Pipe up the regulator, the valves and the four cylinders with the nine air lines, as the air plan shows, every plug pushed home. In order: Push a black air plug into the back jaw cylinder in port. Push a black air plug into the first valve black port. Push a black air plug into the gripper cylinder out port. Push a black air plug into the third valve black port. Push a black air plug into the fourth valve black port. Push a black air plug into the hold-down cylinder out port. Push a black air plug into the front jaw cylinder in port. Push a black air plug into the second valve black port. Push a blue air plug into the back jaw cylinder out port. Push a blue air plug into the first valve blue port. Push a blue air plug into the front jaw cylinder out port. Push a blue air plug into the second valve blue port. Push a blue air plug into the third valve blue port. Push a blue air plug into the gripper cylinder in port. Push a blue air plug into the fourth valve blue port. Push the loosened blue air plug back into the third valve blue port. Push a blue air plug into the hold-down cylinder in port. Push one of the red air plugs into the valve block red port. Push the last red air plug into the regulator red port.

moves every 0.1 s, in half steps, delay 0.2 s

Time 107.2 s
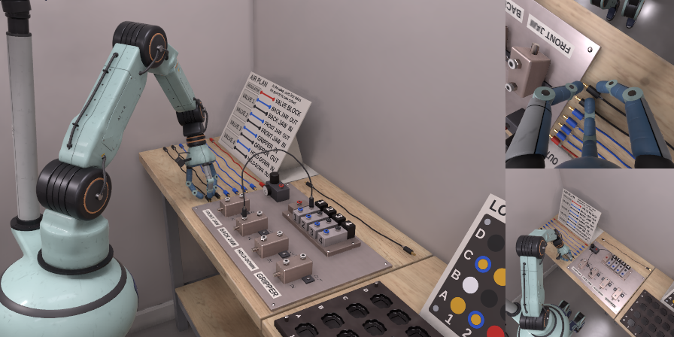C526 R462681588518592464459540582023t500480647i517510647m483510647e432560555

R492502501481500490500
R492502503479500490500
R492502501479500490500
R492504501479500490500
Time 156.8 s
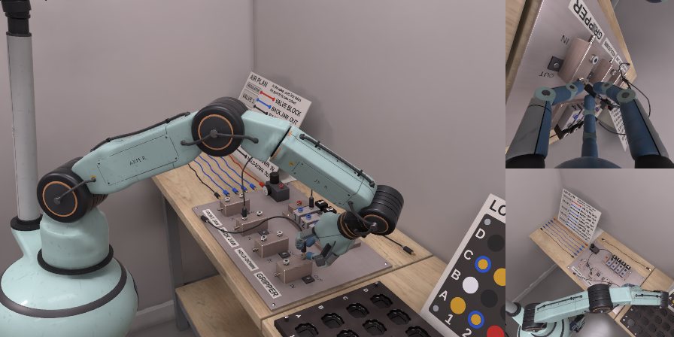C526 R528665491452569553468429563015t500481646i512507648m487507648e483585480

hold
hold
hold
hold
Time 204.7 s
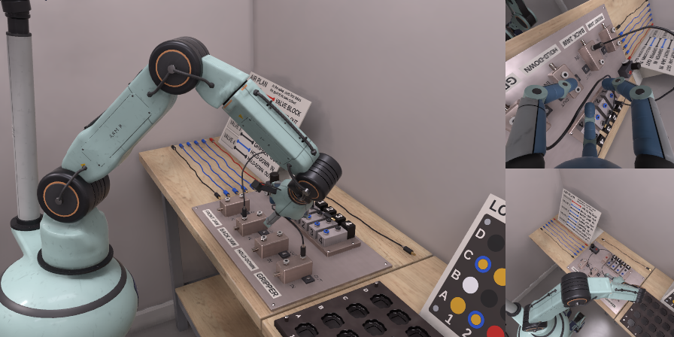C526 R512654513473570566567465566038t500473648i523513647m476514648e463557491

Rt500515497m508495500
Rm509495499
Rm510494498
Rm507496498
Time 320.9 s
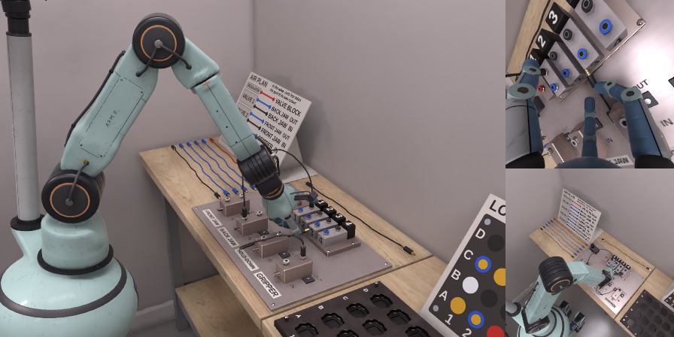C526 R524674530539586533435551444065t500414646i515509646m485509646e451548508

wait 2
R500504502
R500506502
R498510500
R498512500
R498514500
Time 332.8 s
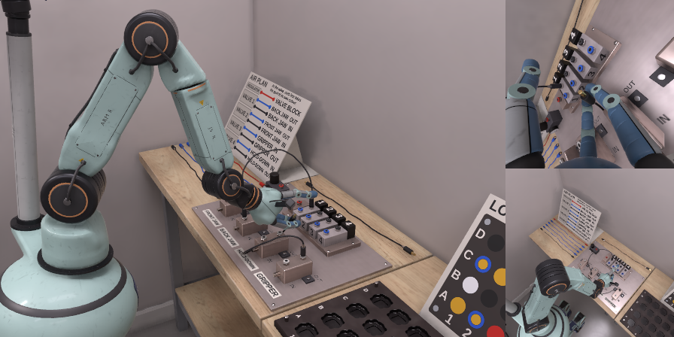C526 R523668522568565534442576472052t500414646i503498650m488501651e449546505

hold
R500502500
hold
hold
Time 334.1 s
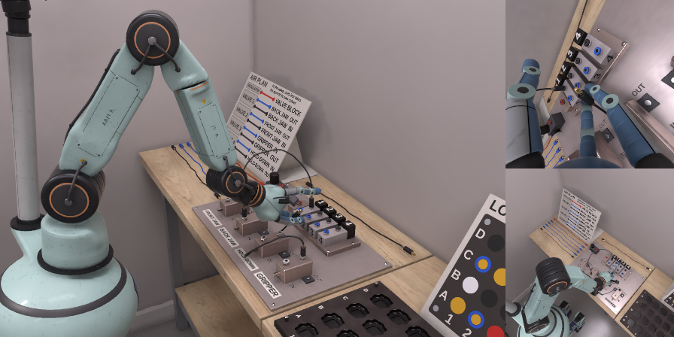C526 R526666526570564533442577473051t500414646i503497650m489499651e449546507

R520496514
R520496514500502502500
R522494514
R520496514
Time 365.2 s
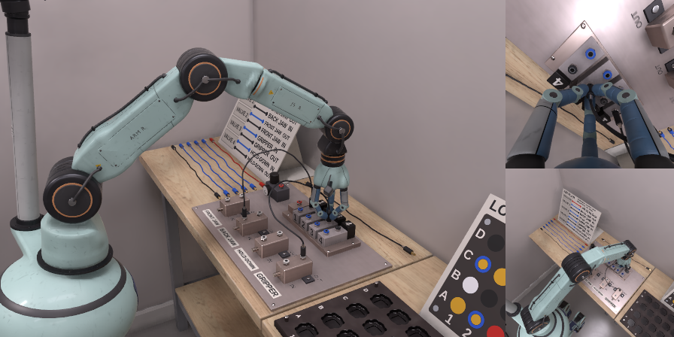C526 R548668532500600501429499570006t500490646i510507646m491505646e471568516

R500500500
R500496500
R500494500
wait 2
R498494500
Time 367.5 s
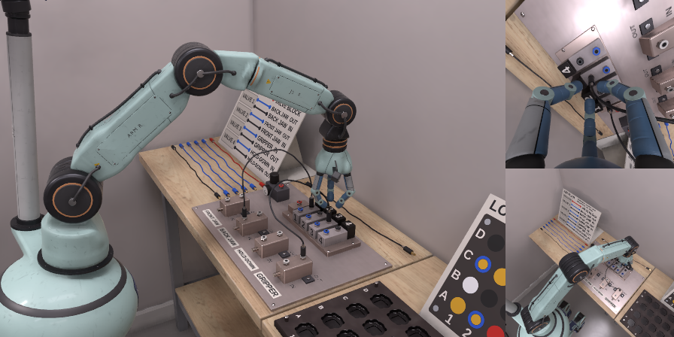C526 R549656531500600500418500557026t500479647i518511646m482511646e468565514

R526480483500492500500
R526484483500492500500
R526486481500494500500
R522490483500496500500
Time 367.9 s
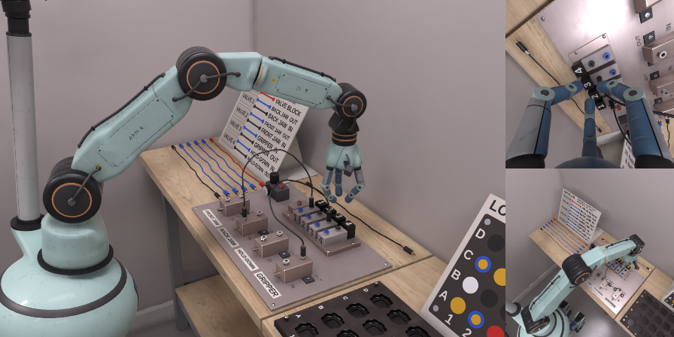C526 R555651527500600500414499551025t500479647i518510646m482511646e471568512

R515496488500496500500
R508498495
hold
hold
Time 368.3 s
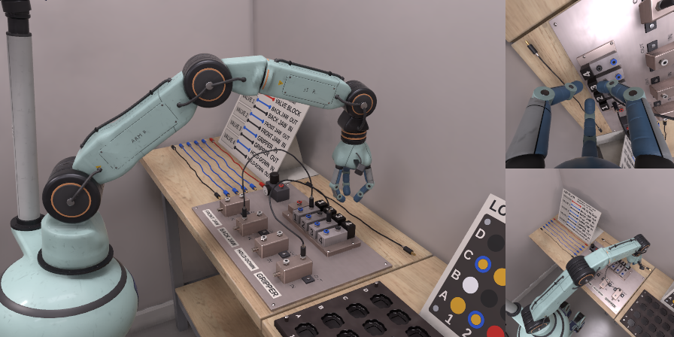C526 R558650525499600500413499550025t500479647i518510646m482511646e474571511

R500500500
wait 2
R511502495496502496500t500501500m501499500
R523504491493506491500
R535510490488508485500
R543514485486510481500
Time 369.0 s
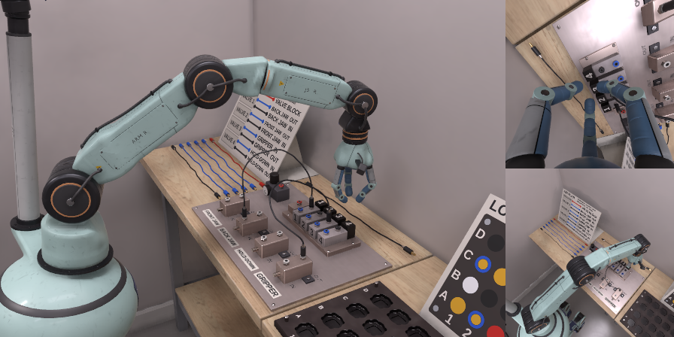C526 R562650523504600497415505552024t500480647i518510646m483510646e474571512

R547516485486512479500i500499500
R547518485485512477500
R543520489483512478500
R541522489483514478500
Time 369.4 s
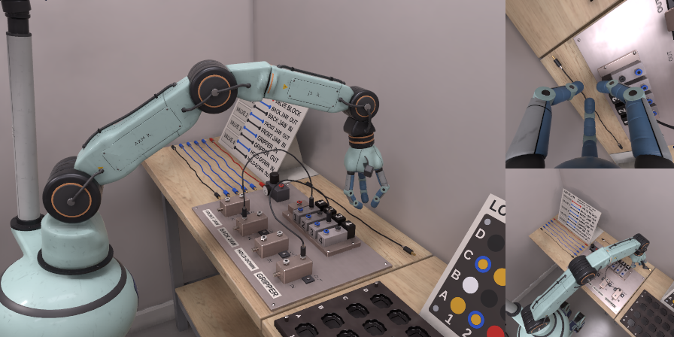C526 R572654520518597485422523557023t500480647i518510646m483510646e476575513

R539524492483512478500
R539524492483512478500
R537528492483512478500
R535532492482512480500
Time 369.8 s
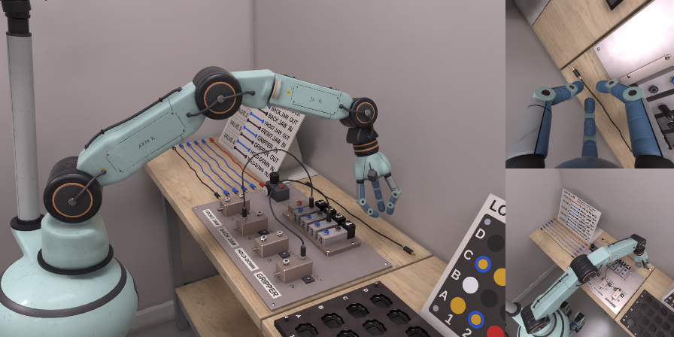C526 R580658518529592473431540560023t500480647i518510646m483510646e479580516

R534536494480512480500
R534538496480512480500
R532544496480512482500
R530546497480512482500
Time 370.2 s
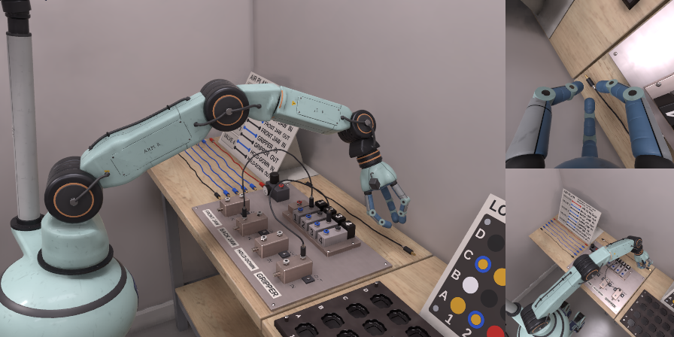C526 R588667516539581456445559559023t500480647i518510646m483510646e482590521

R528546497480512482500
R526546499480510482500
R520538500484508486500
R512528501489506489500
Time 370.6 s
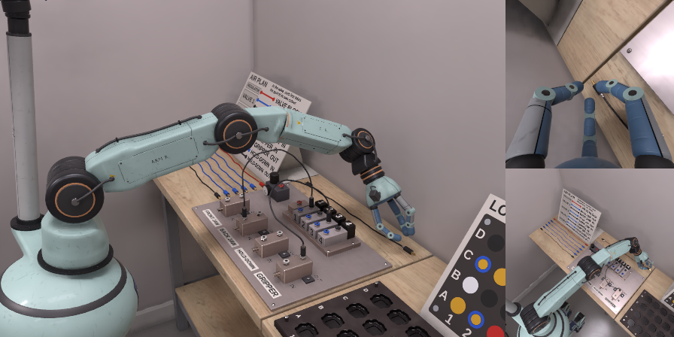C526 R594675515544570443456572554023t500480647i518510646m483510646e486608525

R506514501
hold
hold
hold
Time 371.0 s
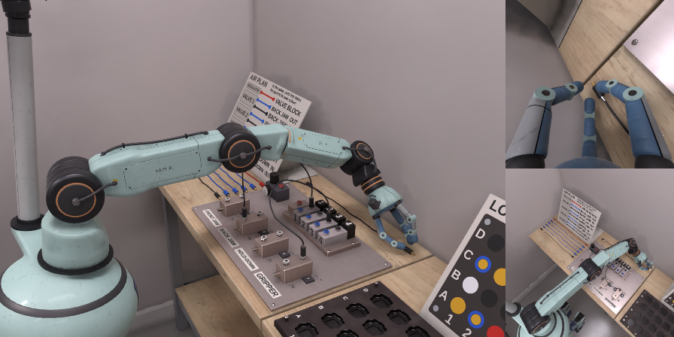C526 R595678515545565439461576552023t500480647i518510646m483510646e487616526

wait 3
R500502500500502500500
R500504500
R500508500
R500510498500502498500
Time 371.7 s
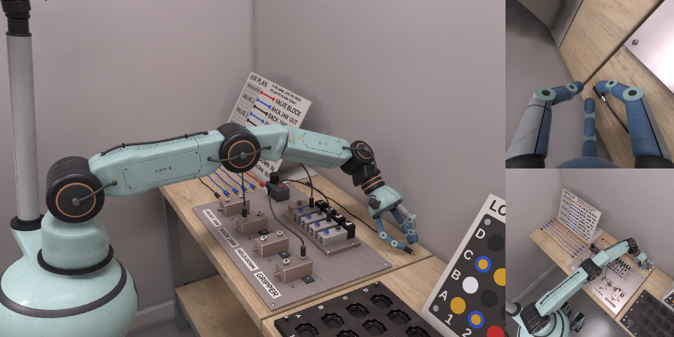C526 R596679515545565438462576552023t500480647i518510646m483510646e487618526

R500510500
R500510502
R500508500
R500508498
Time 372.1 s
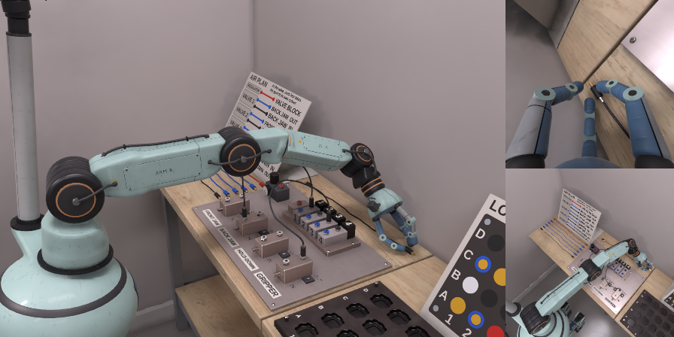C526 R596681515545564438463577553023t500480647i518510646m483510646e487620527

R500508498
R500506500
hold
hold
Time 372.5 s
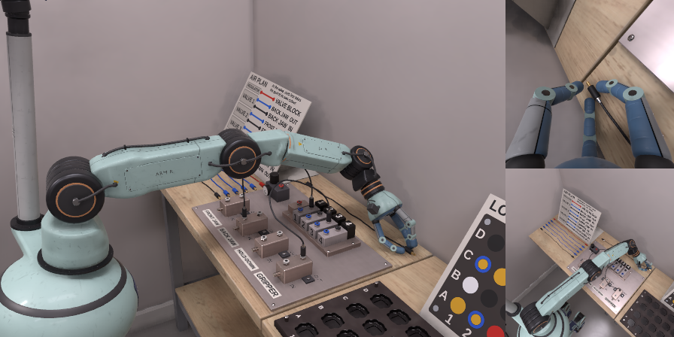C526 R595682515545564438463577553023t500480647i518510646m483510646e488621526

hold
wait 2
R502504500
R502506502
hold
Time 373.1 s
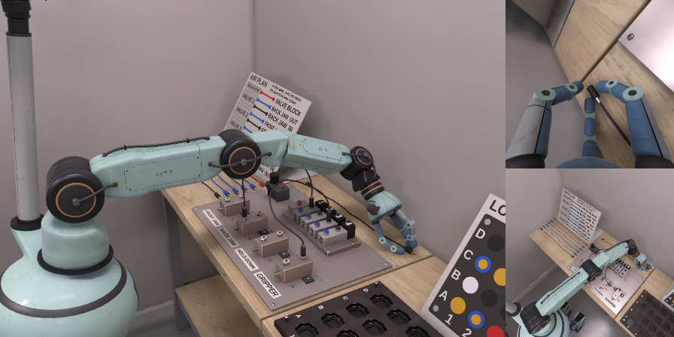C526 R596682515545564438463577553023t500480647i518509646m483509646e488621526

Ri499502501m499502501
R502504500i499503501
Ri499504501m499503501
hold
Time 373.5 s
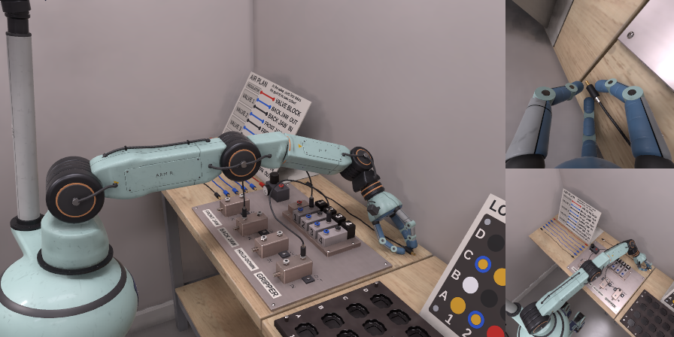C526 R596683515545564438463577553022t500480647i518507646m484508646e488623526

Ri499505501m498504502
hold
Ri499506501m498504502
Ri492498501m507497501
hold
Ri493499500
Ri498502501m502501501
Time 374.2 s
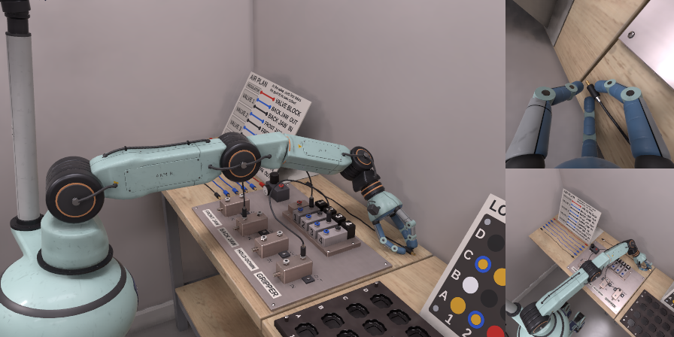C526 R596683515545564438463577553015t500480647i513505648m488506648e488623526

Ri499504501m502503501
Ri500505502
Rm501504500
R500504498i501504501m500504500
Ri502505501
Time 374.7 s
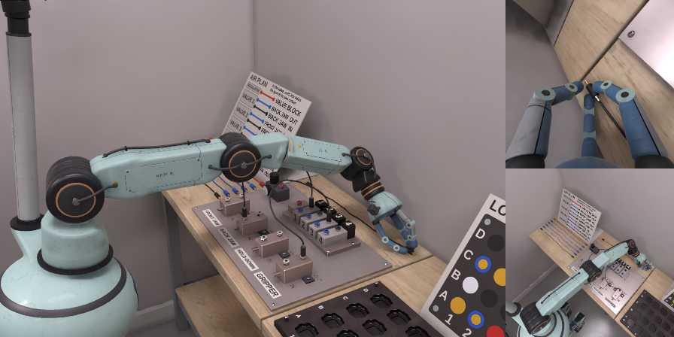C526 R596683515545564438463577553016t500480647i513506649m488506649e488623527

Rm500503501
Ri503505502m500504501
Ri504505502m499504502
Rm498504502
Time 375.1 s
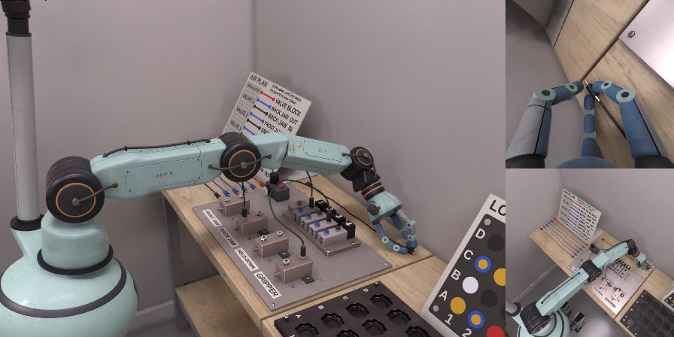C526 R596683515545564438463577552016t500480647i514506649m487506648e488623526

R500504498i505505502m497504502
R498494498500500502500
R496482498i505505503m496505502
R494468499502502502500
R490458497504502504500
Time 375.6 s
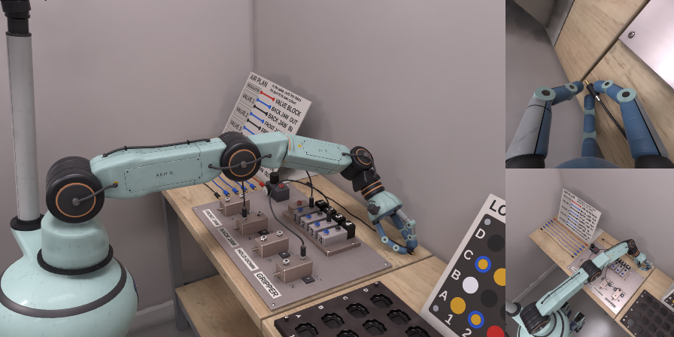C526 R596682515545565438462576553021t500480647i517509650m486509650e487620526

R485452496509502507500
R481452494513504509500
R479458490513506509500
R476458487513506509500
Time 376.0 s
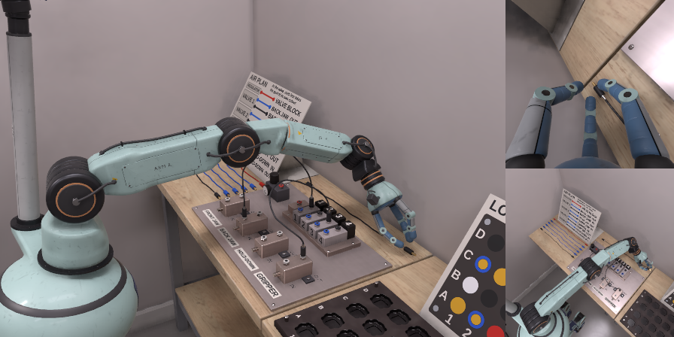C526 R593672514541570441461572558025t500480647i519511652m484511651e486608525

R472462483513506511500
R468464481515506510500
R466468484515506510500
R466470486517506512500
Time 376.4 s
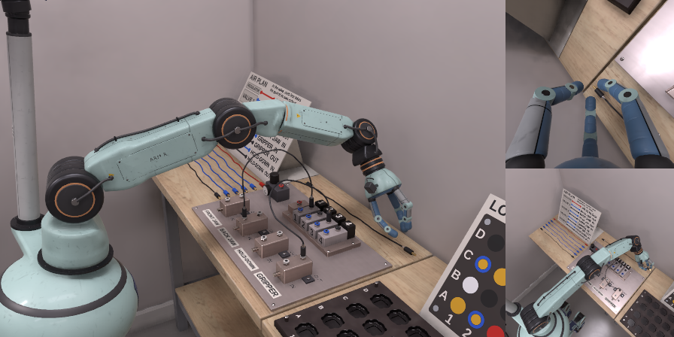C526 R586664511534578447459563566025t500480647i519511652m484511651e484594521

R468476487522506514500
R471482491524506513500
R471486493526508513500
R471488495528508515500
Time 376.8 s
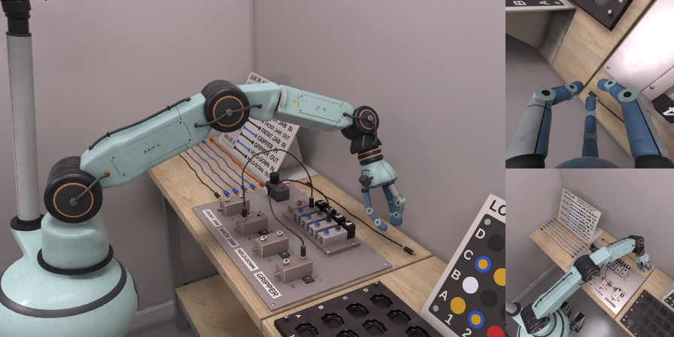C526 R580659509526586457457550575025t500480647i519511652m484511651e481585517

R472488497530506515500
R474486499528506515500
R474488499528508515500
R474492503528508513500
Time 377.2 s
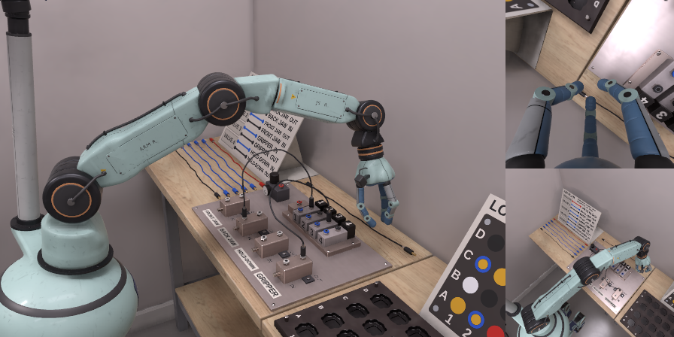C526 R573656509513596476457527586025t500480647i519511652m484511651e480580511

R472494505528506513500
R472494505530506515500
R474496505530506515500
R477498507528506515500
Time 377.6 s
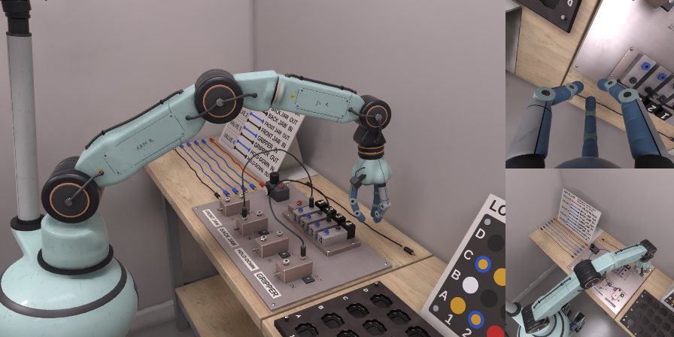C526 R567655510504600493460508591025t500480647i519511652m484511651e479578506

R479500508528506513500
R481502508529506511500
R481504508531506509500
R479506508531506509500
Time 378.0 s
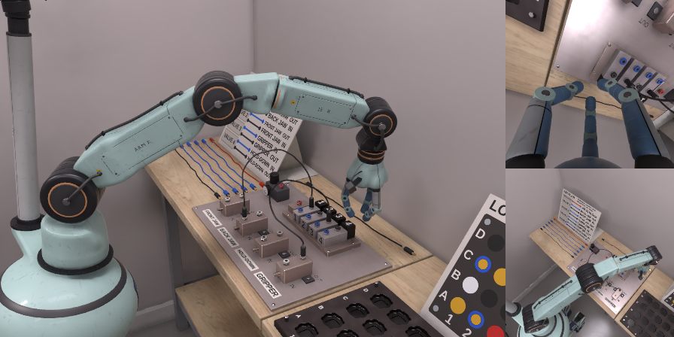C526 R562654512495599514464485592025t500480647i519511652m484511651e480577501

R481510510531504509500
R483512510531504507500
R483516510531506507500
R483516510531506507500
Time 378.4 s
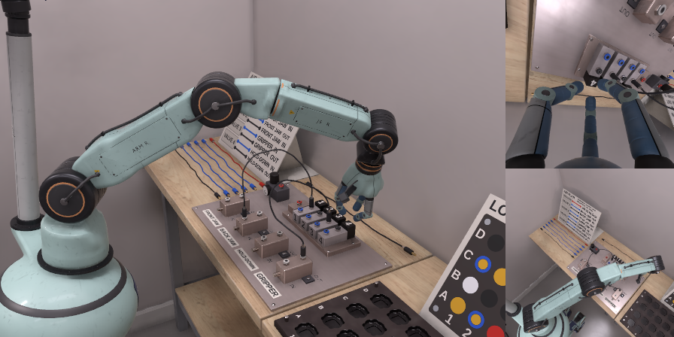C526 R558656515489591539470460586025t500480647i519511652m484511651e480577496

R483520512531504509500
R485522512529504507500
R489518511523504505500
R493512507517504504500
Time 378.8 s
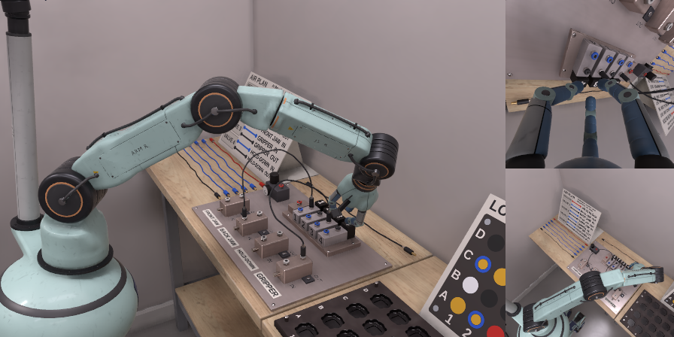C526 R554659518487581557475442577025t500480647i519511652m484511651e481579492

R496506504
hold
R500500500502500500500
hold
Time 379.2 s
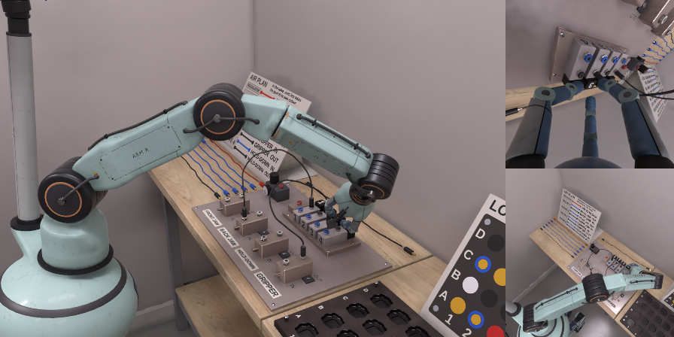C526 R553661520486575565478434572025t500480647i519511652m484511651e482581491

hold
hold
hold
R506496497492498499500t500501500i497498495m500498496
R511488493483496496500
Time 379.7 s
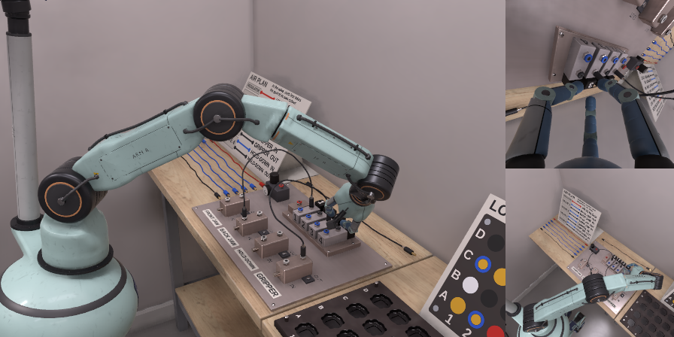C526 R553661520487575565478434571025t500480647i519511652m484511651e482581491

R519482486475494495500
R524480481469492493500
R528480483465492492500
R529482487465492492500
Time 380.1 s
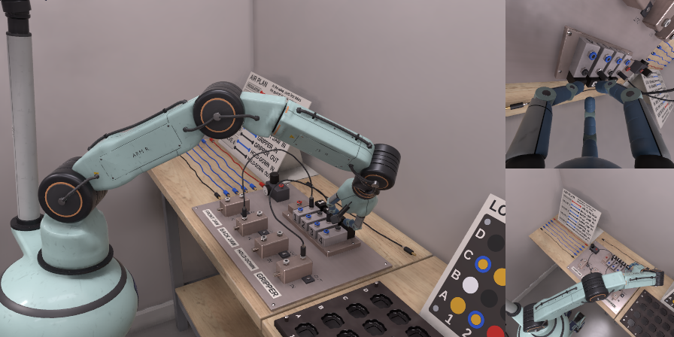C526 R556659517487583554473445579021t500481647i516509647m484509647e482581493

R529486489465492492500
R529492491467492492500
R529496491467490490500
R526498495466492488500
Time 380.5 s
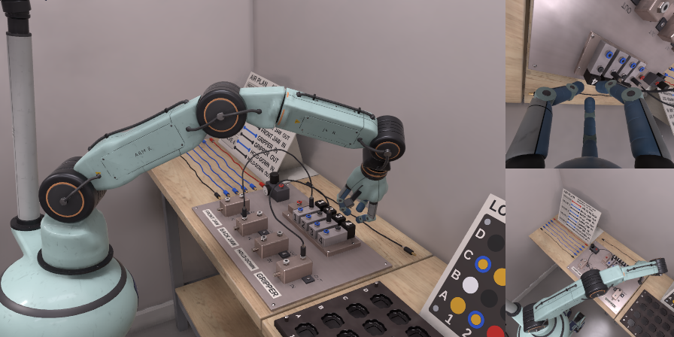C526 R563656513490596527465471589021t500481647i516509647m484509647e483583498

R526502497466492486500
R528504499468492483500
R528508499468494483500
R528510499468494483500
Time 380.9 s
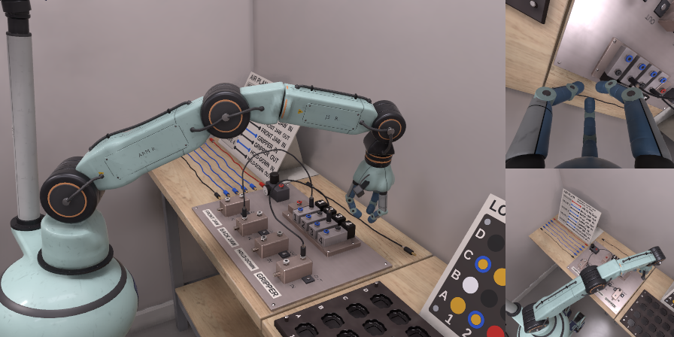C526 R569656511499600503457496590021t500481647i516509647m484509647e483584504

R528512503468492483500
R529516505468492481500
R527518505468492483500
R527520505468492483500
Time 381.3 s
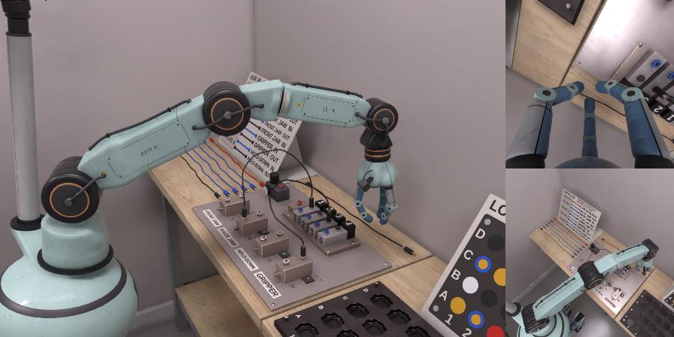C526 R575658511510598483454520587021t500481647i516509647m484509647e483586511

R529522507470494483500
R531524507470494483500
R533528508470494481500
R533532510472494481500
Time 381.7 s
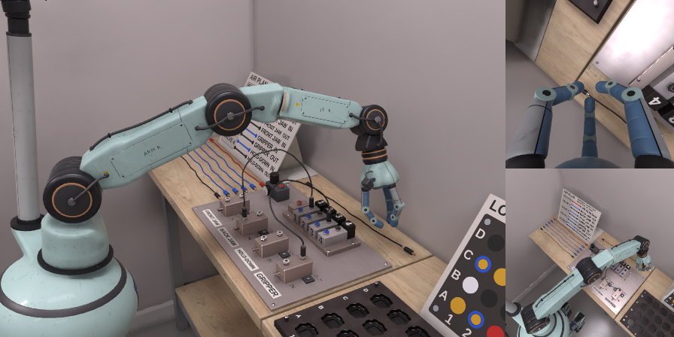C526 R582662511523590462454544577021t500481647i516509647m484509647e484591517

R535542510474494481500
R535548510476494485500
R533550510478494484500
R530548513480496486500
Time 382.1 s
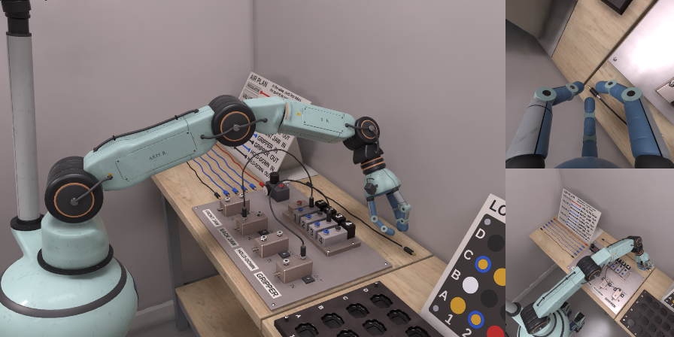C526 R590671513537575445458566562021t500481647i516509647m484509647e486603523

R523538509485496490500
R517528506489498493500
R508514503493498495500
hold
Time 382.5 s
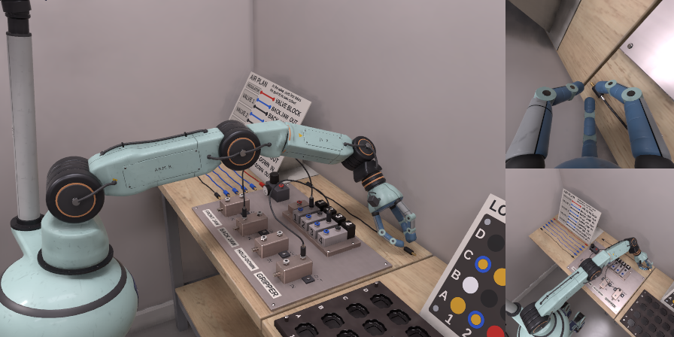C526 R595678515543566439462575554021t500481647i516509647m484509647e488619526

R500500500
hold
hold
hold
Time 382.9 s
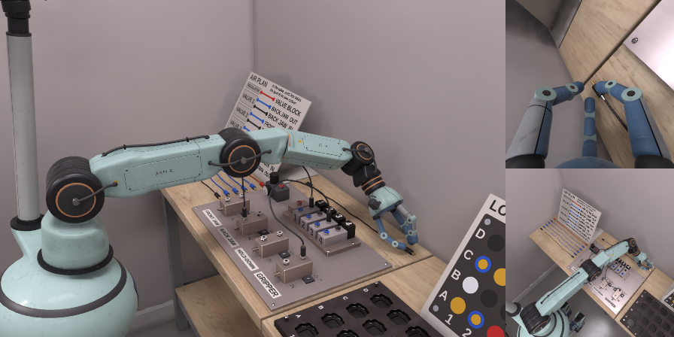C526 R596679515545564438463577552021t500481647i516509647m484509647e487620526

hold
R500502500
R502504500
R502508498
R502510498
R500510498
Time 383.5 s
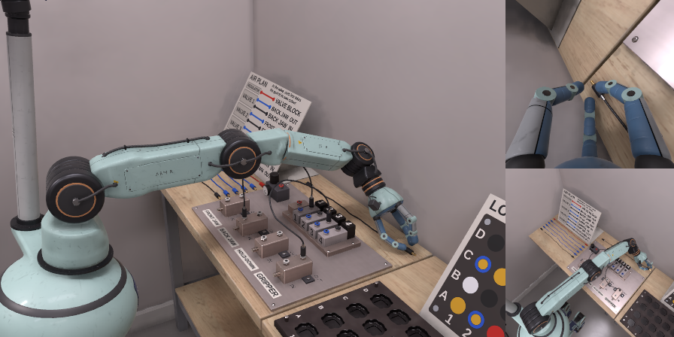C526 R596680515545564438463577552021t500481647i516509647m484509647e488621526

R500510500
R500508500
R500508500
R500506500
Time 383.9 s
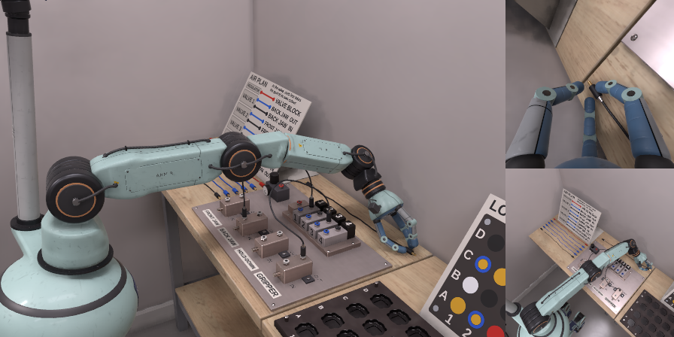C526 R596682515545564438463577552021t500481647i516509647m484509647e488623526

R500506500
hold
hold
Ri500502500m500502500
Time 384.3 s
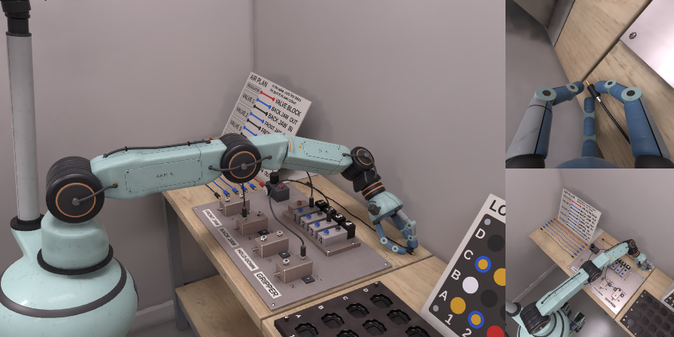C526 R596683515545564438463577552021t500481647i517508646m484508646e488623526

hold
hold
Ri492498501m507497501
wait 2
Ri498501501m503501500
Ri499503500m503502500
hold
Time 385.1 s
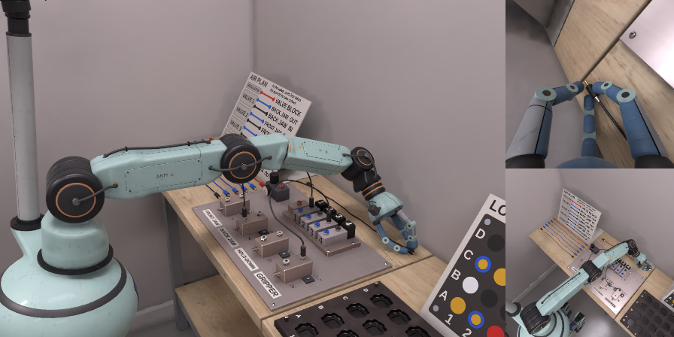C526 R596683515545564438463577552015t500481647i512506648m487506648e488623526

Ri499503500
hold
Ri499503501m502503500
hold
